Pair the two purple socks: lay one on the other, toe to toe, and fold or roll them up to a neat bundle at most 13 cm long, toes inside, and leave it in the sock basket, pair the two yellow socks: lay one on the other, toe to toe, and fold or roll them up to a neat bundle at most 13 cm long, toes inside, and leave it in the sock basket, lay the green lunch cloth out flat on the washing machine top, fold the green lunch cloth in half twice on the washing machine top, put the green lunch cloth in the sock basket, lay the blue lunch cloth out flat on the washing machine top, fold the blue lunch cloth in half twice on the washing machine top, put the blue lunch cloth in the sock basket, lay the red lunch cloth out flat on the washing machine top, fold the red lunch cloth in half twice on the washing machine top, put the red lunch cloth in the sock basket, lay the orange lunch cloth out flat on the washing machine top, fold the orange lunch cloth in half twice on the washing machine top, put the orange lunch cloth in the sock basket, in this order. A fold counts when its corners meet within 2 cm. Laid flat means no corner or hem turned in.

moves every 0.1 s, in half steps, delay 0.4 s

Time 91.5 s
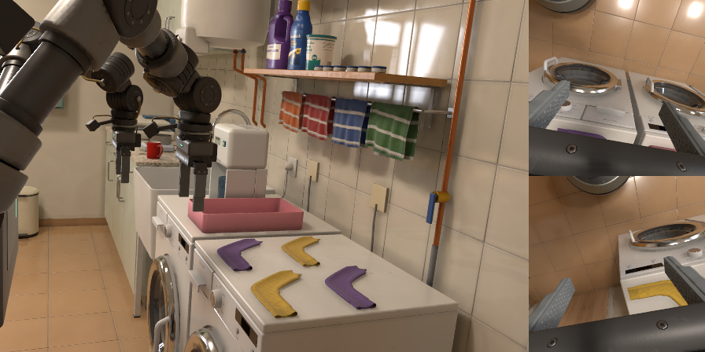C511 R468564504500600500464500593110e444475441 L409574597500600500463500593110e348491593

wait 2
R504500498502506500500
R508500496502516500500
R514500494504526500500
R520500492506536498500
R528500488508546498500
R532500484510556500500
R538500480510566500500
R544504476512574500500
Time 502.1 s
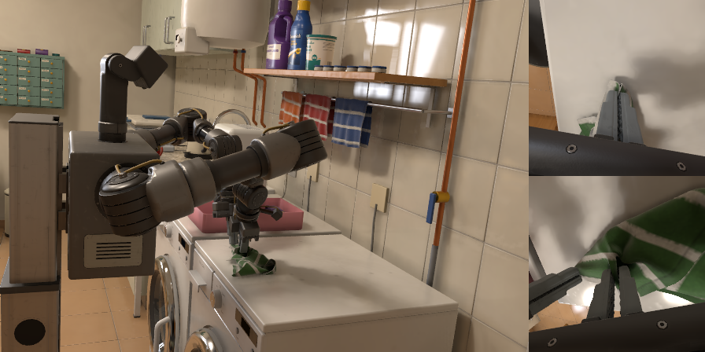C511 R494624614496589545532544416008e522535533 L487626631514596478593495536002e442543694

L496504504
hold
hold
R500500498500500500510
R502498498500500500512
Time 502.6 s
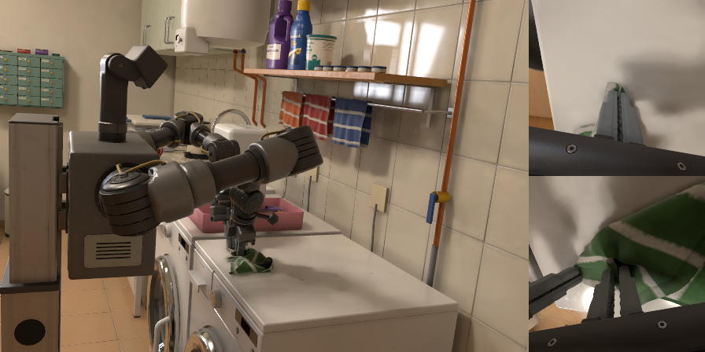C511 R493627617496589545532544416008e521538536 L485629634514596478593495536002e439546696

R502496498
R502492496500500500518 L500500500
R500492496
R500490496
R502486496
R502480494500504500504
R502476490500508500500
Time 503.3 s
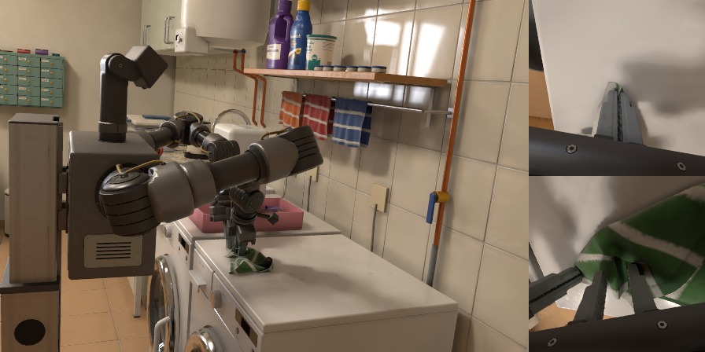C511 R493626617496589545532544416030e522537536 L485630635514596478593495536002e439546696

R502474488500510500500
R504476488500512500500
R504482488500512500500
R504486490498514500500
R504492492498516502503
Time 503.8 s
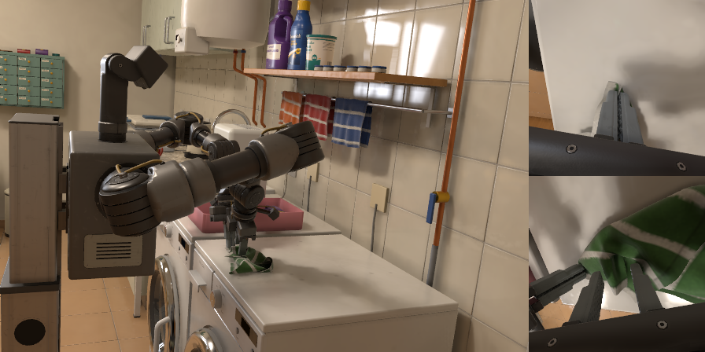C511 R493623615497589545530544415034e521534534 L485630635514597478593495536002e439546696

R502494492498518504500
R502496490498520506500e496490500
R504496488498522508500e496488498
R502496490498524508500
R502496490496526510500
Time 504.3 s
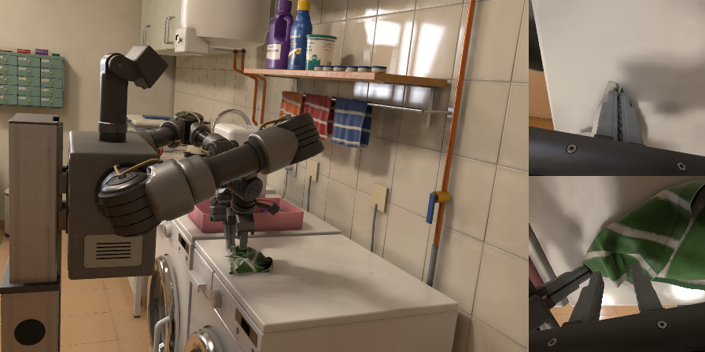C511 R494618612502589545518544412036e521530533 L485629635514597478593495536002e439546696

R500496490496528512500
R502498490494530514500
R502498490494530514500
R502496490496530514500
R500496490496532516500
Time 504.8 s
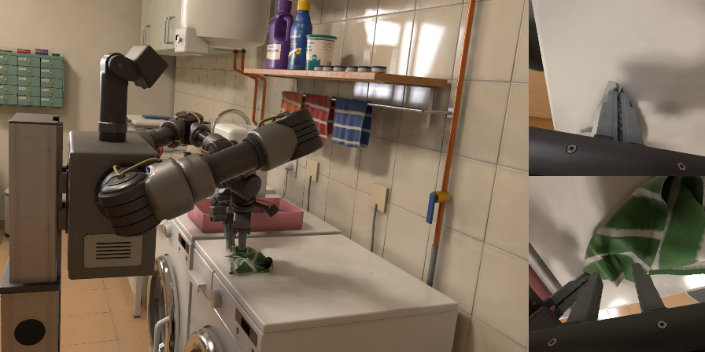C511 R495617610504591542496542409037e520528532 L485629635514597478593495536002e439546696

R500498488494532518500
R500498490494532516500
R500498490496532516500
R500498492496532516500
R500498490494530516500
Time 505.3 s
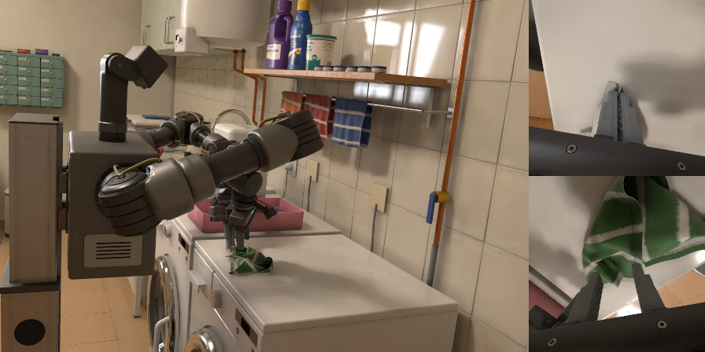C511 R495616607503593537466536413037e521529531 L485629635514597478593495536002e439546696

R498498492494528516500
R498498492496528516500e504502494
R500498494496528516500
R500498494496526514500
R500500494496522512500
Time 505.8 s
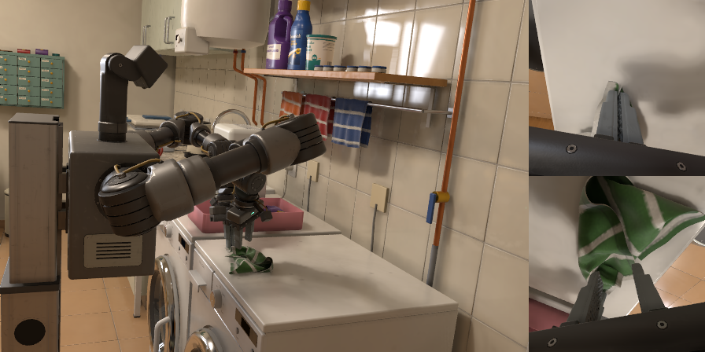C511 R495616605499595533439525425037e522530530 L485629635514597478593495536002e439546696

R500500494498520510500
R498498496498518510500
R498498496498514510500
R498500498498512508500
R500500498498508504500
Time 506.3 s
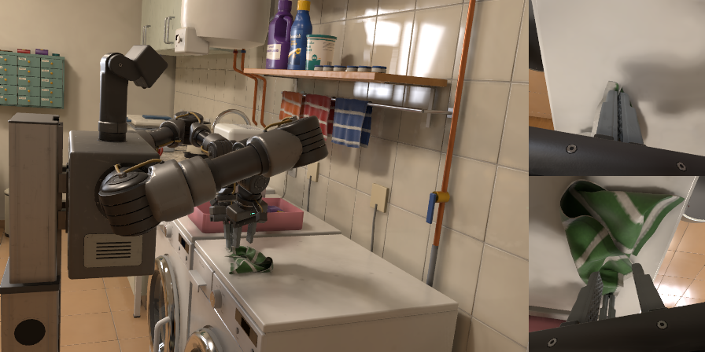C511 R495616603494595530421514440037e523532529 L485630635514597478593495536002e439546696

R500500498500506502500
hold
hold
hold
R498504504498502500500
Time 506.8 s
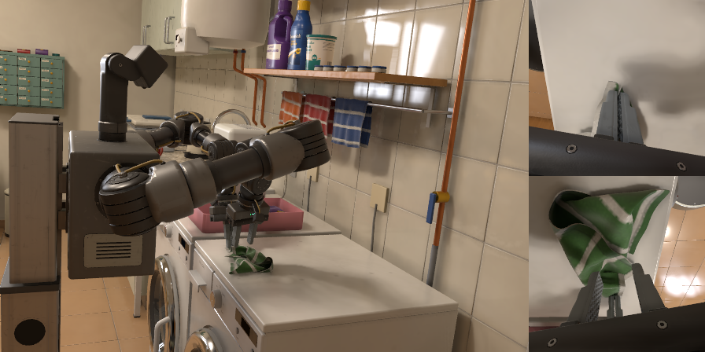C511 R495615603492595529415508449037e524533528 L485630635514597478593495536002e439546696

R496508510496504498500
R492516518494508496500
R490520524492510494500
R486526528492512494500
R486528530490514492503
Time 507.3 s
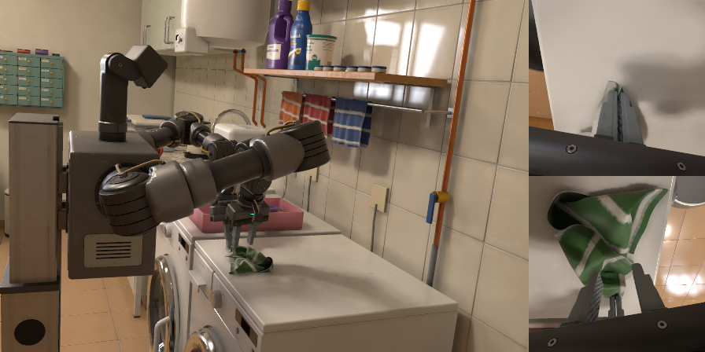C511 R494616603492595529413508451037e524533529 L485629635514597478593495536002e439546696

R486530528490514492500
R488530526492512494500
R490526520494510496500
R494522512496508496500
R498516504
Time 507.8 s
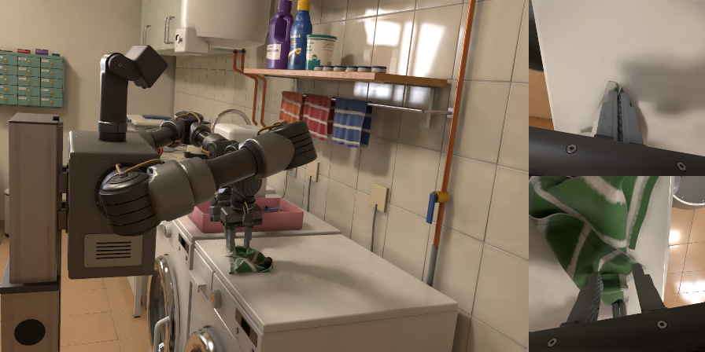C511 R491623610500598521409509460040e516535543 L485629635514597478593495536002e439546696

R500514502e496504506
R500512500e498500502
R500510500
R500508500
R498506500500500500493
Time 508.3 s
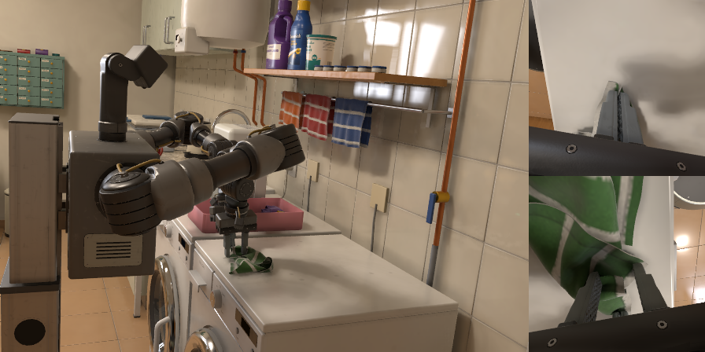C511 R490628613504598518407510464040e512538549 L485630635514597478593495536002e439546696

R498504498498500502500
R496504498498500504490
R496504498498500504500
R496502498500500502493
R494502496500500502500
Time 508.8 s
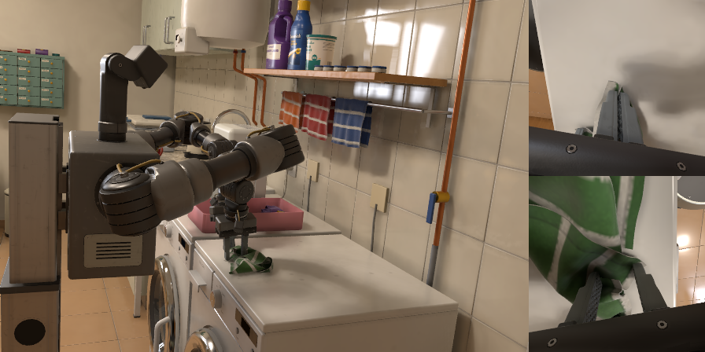C511 R490630613504598518407510464034e512539550 L485629635514597478593495536002e439546696

R494502496500500502496
R494504498
R494504498500500502493
R494502498
R494504498498500502495
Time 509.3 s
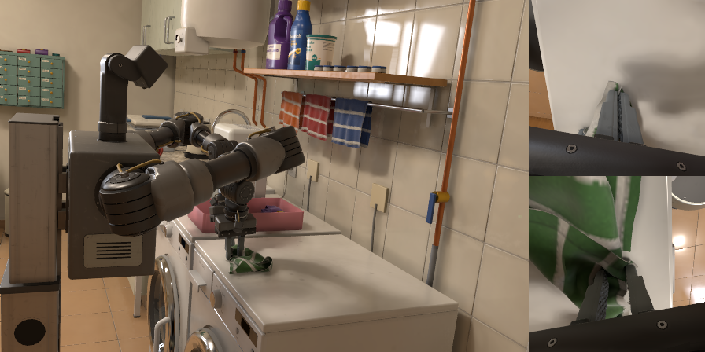C511 R489630613501598517407508464019e513539549 L485629635514597478593495536002e439546696

R494504498
R492506496498498502496
R492506496
hold
R494508496498500502500
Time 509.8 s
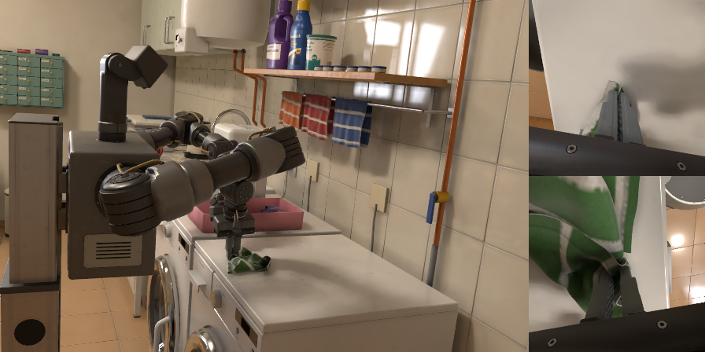C511 R488630612501599517407507465010e513539549 L485629635514597478593495536002e439546696

R492508496
hold
hold
hold
R498504498 L502498500
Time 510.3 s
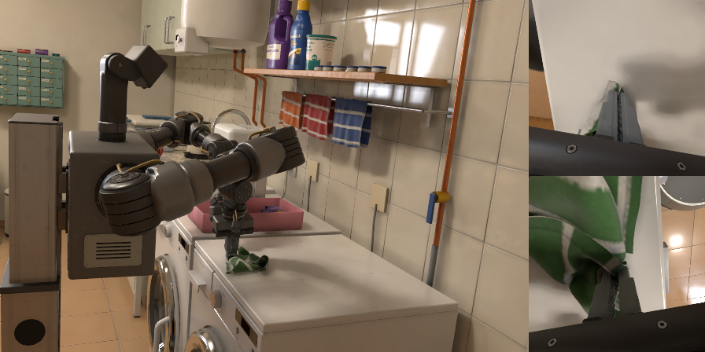C511 R487630612500599517407506464007e513539549 L485629635514597478593495536002e439546696

R500500498 L502492500
R506492500 L504486500
R512482500500500502490 L506480498
R516474500 L508474498
R518468500 L510470498
R520464500 L508466500
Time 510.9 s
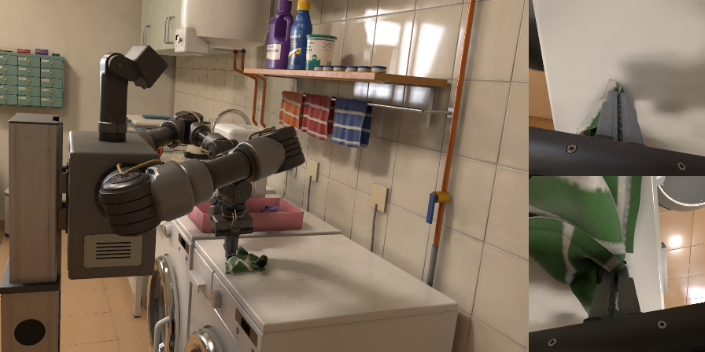C511 R487629612500599516407506464005e513539549 L486628635514597478593495536002e439545696

R520462502 L510464500
R520462502 L510464500e498470492
R522462502 L510464498
R522462500 L510466498
R520464500 L508468498
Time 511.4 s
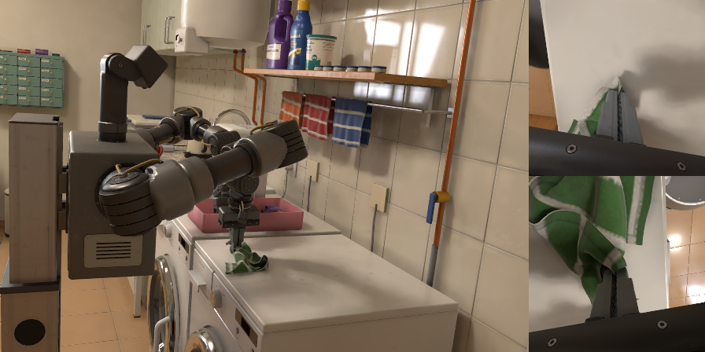C511 R491621612499599517407505464003e514534546 L488620635514596478593495536002e439540695

R516470500 L508472498
R512476500 L506476500
R510482500 L504484500
R506488500 L502490500
L502494500
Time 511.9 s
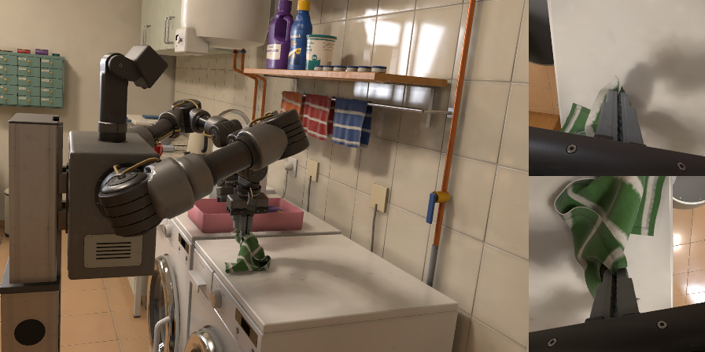C511 R496613612499599517407505464003e513530544 L490613634514596478593495536002e438535693

hold
hold
hold
R500500500500500500509
hold
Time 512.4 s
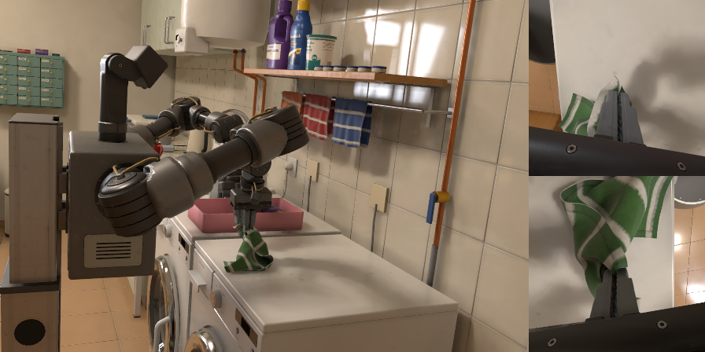C511 R498610612499599517407505464003e513527542 L491610634514597478593495536002e438533693

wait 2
R502500498
R502500496
R504500492
R504498490
R506498486
R508500484
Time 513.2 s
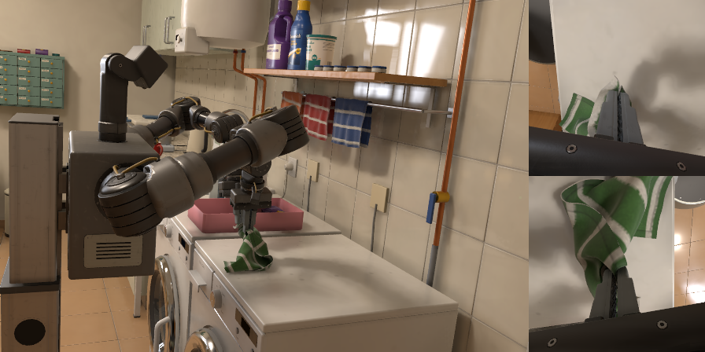C511 R498610612499599517407505464004e513527542 L491610634514597478593495536002e438533693

R508500482e506492486
R508500480
R508500480 L500500500
R510500480
R510500480
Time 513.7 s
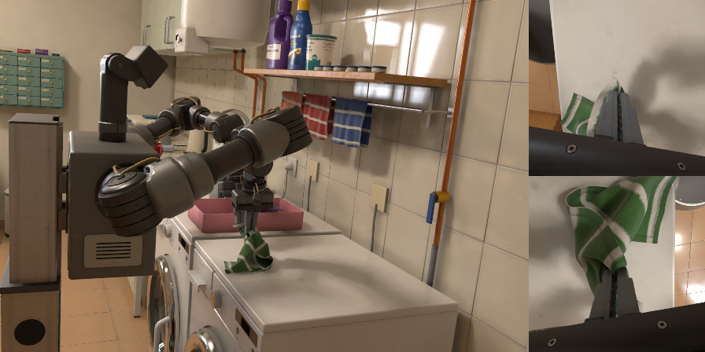C511 R499610609499599517407505464004e515527539 L491610634514596478593495536002e438533693

R510498482
R506498486
R506498488
R504500490
R504500492
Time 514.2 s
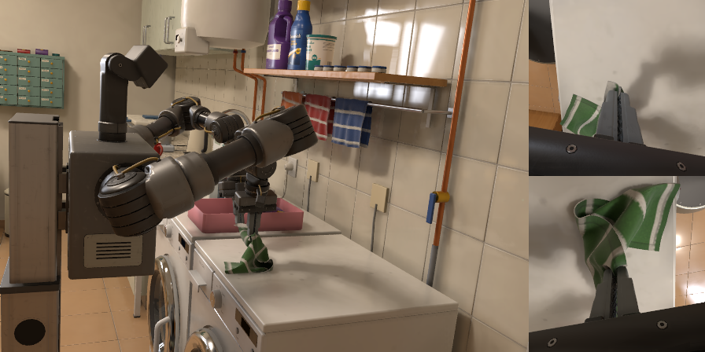C511 R502610605499599517407505464004e518526535 L491610634514596478593495536002e438533693

hold
hold
hold
R502498496
R504498494
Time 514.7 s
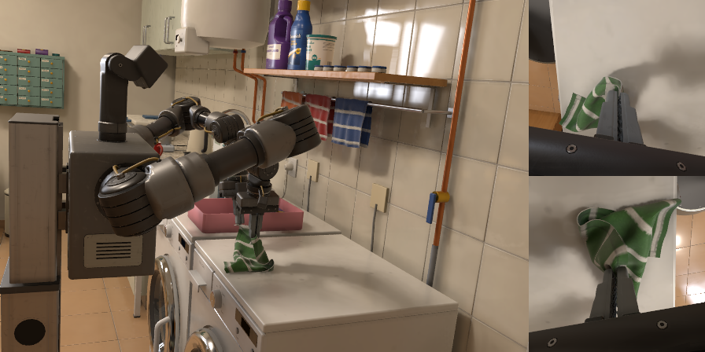C511 R503609602499599517407505464004e519526533 L491609634514596477593495536002e438533693

R506496490
R508496486
R510494482
R510494482
R508494484
R508494486
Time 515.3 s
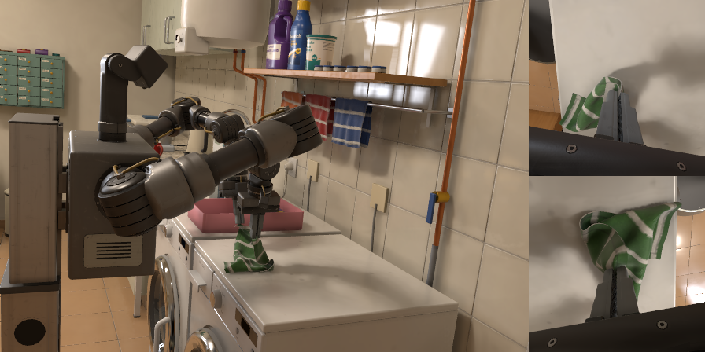C511 R504609601499599517407505464003e519526531 L491610634514596478593495536002e438533693

R506496490
R504496492
R502498496498500500497
hold
R500500500500500500500
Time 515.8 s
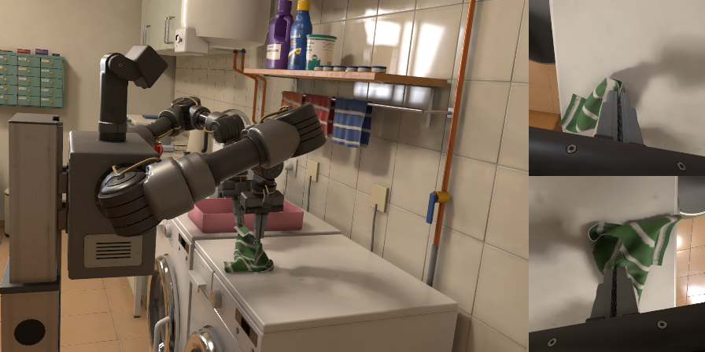C511 R506608597499599517407505464003e521525528 L491610634514596478593495536002e438533693

R500500500500500500509
R500500498500500500497
hold
hold
R500500500500500500509
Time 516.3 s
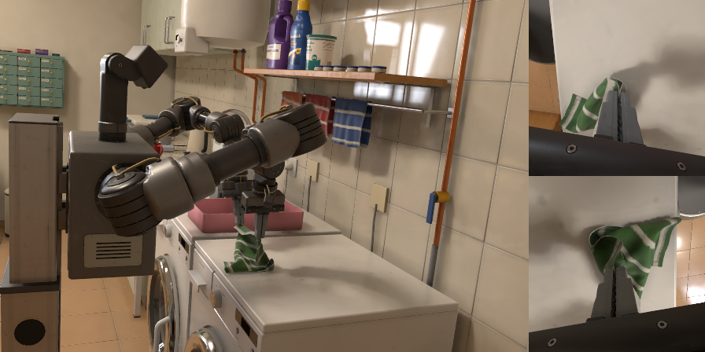C511 R506607597499599516407505464002e521525527 L491610634514596478593495536002e438533693

hold
R500500500
hold
hold
R502496500500500498490 L502496500
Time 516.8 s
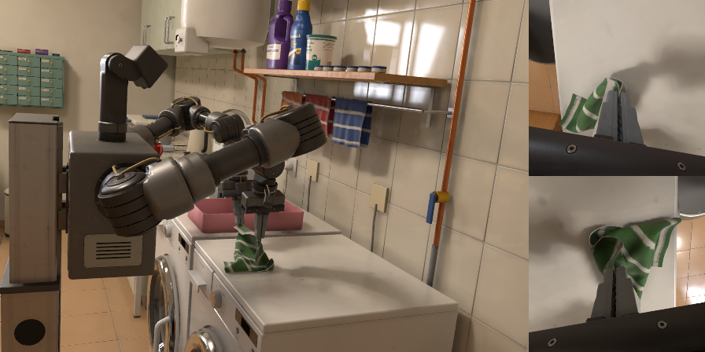C511 R506607597499599516407505464002e521525527 L491610634514596478593495536002e438533693

R504492500 L506490500504500500500
R510484498498500496500 L510482500508498500500
R514478498496502494500 L514476498510498498500
R520472498494502490500 L518470498514498498500
R522466500494502488500 L522464500516498498500
R526462500494500488500 L528458500518498498500
R528460498496502488500e472460504 L530456500518498496500e522440452
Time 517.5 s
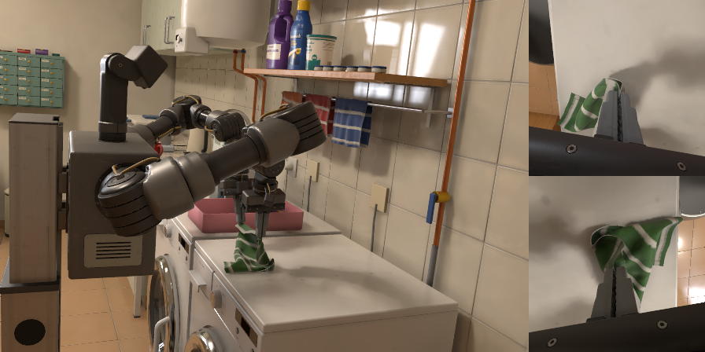C511 R508605597501599515407506464002e520522527 L492607634515597481593493537002e440530690

R532458498496502486500e466452504 L532454498518498496500e516428444
R532454498496502486500e460448504 L534450498518498496500e510426440
R532454498496500486500e464456504 L534450500518498494500e510434440
R534456500498500486500e470466502 L536454502516498494500e508448448
R534462500500500486500 L534458500512500492500
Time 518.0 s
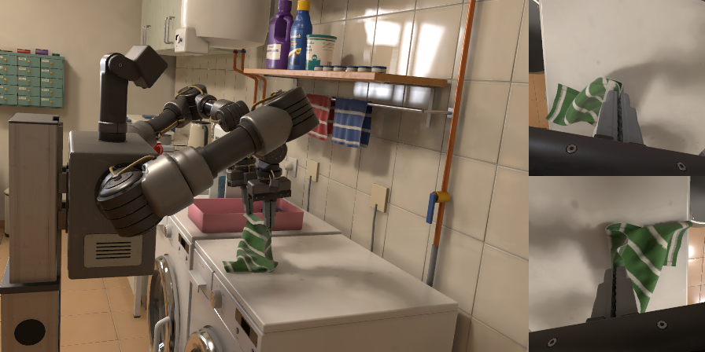C511 R513598597509599511407513465002e515516529 L498599634517598493592487537002e445521683

R534464500500500488500 L534460500510500492500
R534464500502500488500 L536462500508500490500
R534464502504500488500 L536464500506500490500
R536466502504500488500 L538466500504500490500
R540466502504500488500 L540464500504500488500
